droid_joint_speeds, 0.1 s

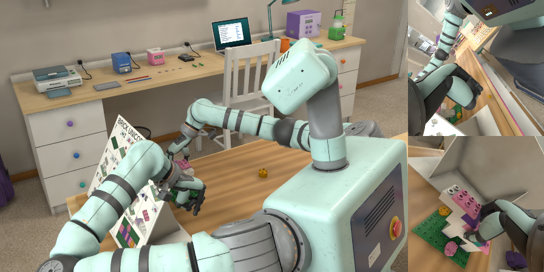R joints 74 39 -38 62 113 -86 -20, 653 -136 105, 1 3 -100, 33 94 3, 29, tips 13 17 105, 20 58 106, 5 59 106. L joints 70 65 -37 131 138 -87 -1, 349 100 211, -1 -3 -100, 26 97 -3, 0, tips 18 -37 67, 15 -40 105, 5 -37 63. Torso joints 173. Base. Camera -204 643 797, 61 -65 -45, -74 -67 -4

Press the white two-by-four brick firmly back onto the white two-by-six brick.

[0.00, -0.01, 0.01, -0.05, 0.00, 0.00, -0.04, 0.84, 0.008, 0.091, -0.028, -0.008, -0.052, -0.016, 0.000, -0.038, -0.017, 0.00, 0.00, 0.00, 0.00, 0.00, 0.00, 0.00, 1.00, 0.000, 0.000, 0.000, 0.000, 0.000, 0.000, 0.000, 0.000, 0.000, 0.000, 0.000, 0.000, 0.00]
